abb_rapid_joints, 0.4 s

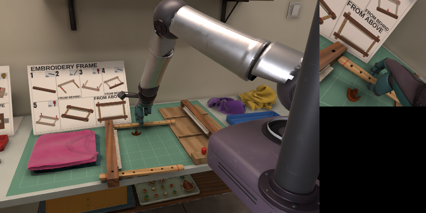R joints -30 72 -23 72 21 7 16, 697 148 24, -2 1 -100, 99 -14 -3, 19, tips 15 29 124, 24 63 125, 6 63 125, -10 43 56, -22 42 51. Torso joints 771. Base. Camera -244 441 538, 85 -35 -40, -37 -93 2
MoveAbsJ [-29.5,72.2,-23.4,72.2,21.3,6.9,15.9], vmax, fine, tool0;
g_MoveTo 18.5;
Set_thumb [15.4,29.3,124.1];
Set_index [23.6,62.9,125.1];
Set_middle [6.4,62.8,124.9];
Set_ring [-10.0,42.8,56.0];
Set_little [-22.0,42.1,50.8];
Set_torso [771.3];
Set_base [0.0,0.0,0.0];

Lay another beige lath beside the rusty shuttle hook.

MoveAbsJ [-30.1,72.6,-23.6,72.1,21.3,6.3,16.1], vmax, fine, tool0;
g_MoveTo 3.7;
Set_thumb [17.2,50.9,116.7];
Set_index [21.5,51.4,121.2];
Set_middle [6.0,52.1,120.1];
Set_ring [-10.1,42.6,55.9];
Set_little [-21.4,41.3,51.4];
Set_base [-0.1,-0.1,0.0];
